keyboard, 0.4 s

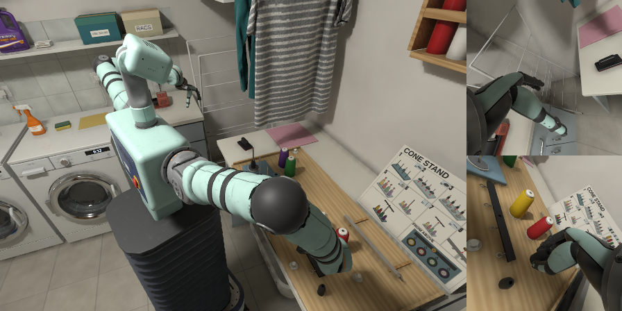R 258 731 411, 1 100 0, 67 0 74, 16, tips 13 24 104, 20 53 106, 5 52 106. L -244 571 1247, 0 100 0, -54 0 -84, 81, tips 13 10 103, 18 -89 104, 3 -90 105. Base. Camera 861, -3 60 80, 100 6 0

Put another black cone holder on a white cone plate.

R> a31 r33 w83 x15
